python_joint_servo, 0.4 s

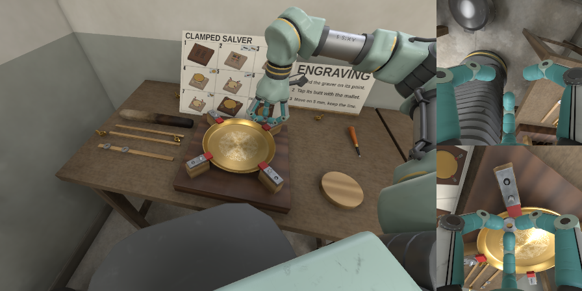R joints 102 54 -93 108 -120 115 45, 465 -290 915, 1 0 -100, -87 49 -1, 17, tips 0 -17 132, 15 9 132, -14 8 132. L joints 103 72 -85 103 -131 134 -3, 423 438 953, 0 -1 -100, 97 26 0, 42, tips 0 29 133, 25 -15 132, -25 -14 133. Torso joints 251. Base. Head -17 49. Camera 99 -23 1283, 63 -20 -75, -30 -95 0
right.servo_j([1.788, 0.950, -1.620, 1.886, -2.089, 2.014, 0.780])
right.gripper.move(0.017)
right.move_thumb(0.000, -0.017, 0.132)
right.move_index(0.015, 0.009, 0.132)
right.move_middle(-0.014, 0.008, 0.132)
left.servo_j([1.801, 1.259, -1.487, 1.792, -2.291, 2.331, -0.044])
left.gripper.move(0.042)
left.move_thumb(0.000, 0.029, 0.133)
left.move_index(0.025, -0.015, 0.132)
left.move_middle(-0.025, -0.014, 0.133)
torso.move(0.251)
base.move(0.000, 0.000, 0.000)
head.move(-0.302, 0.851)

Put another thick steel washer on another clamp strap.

right.servo_j([1.784, 0.990, -1.630, 1.892, -2.102, 2.002, 0.751])
right.gripper.move(0.003)
right.move_thumb(0.000, -0.012, 0.129)
right.move_index(0.009, 0.005, 0.129)
right.move_middle(-0.008, 0.005, 0.128)
left.servo_j([1.801, 1.258, -1.488, 1.792, -2.291, 2.332, -0.044])
left.move_index(0.024, -0.015, 0.133)
left.move_middle(-0.025, -0.015, 0.133)
head.move(-0.300, 0.851)
